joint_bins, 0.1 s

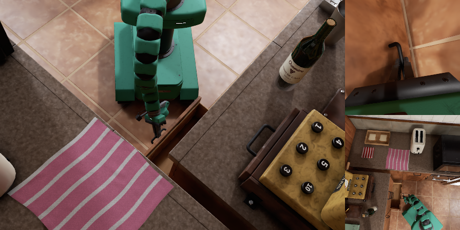R joints 20 35 -5 26 -16 -23 -128, 512 -19 169, 66 17 -73, -54 -56 -62, 10. Torso joints 30. Camera 1171 -200 1874, -41 14 -90, 8 99 12

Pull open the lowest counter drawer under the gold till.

135 128 130 129 121 127 121 0 128
